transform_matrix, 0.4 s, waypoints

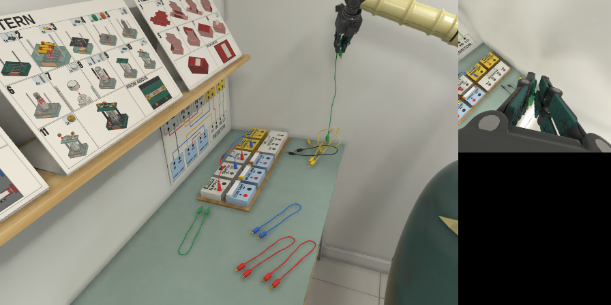R 788 -565 1329, 43 -34 -84, -63 -78 0, 11. Base. Camera 14 616 1647, 69 -52 -51, -63 -77 -6
matrix: 0.652 -0.626 0.427 0.788 -0.524 -0.779 -0.343 -0.565 0.548 0.000 -0.837 1.329; gripper: 0.011
base: 0.000 0.000 0.000

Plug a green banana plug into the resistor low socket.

matrix: 0.652 -0.627 0.428 0.787 -0.524 -0.779 -0.344 -0.565 0.549 0.000 -0.836 1.329; gripper: 0.000
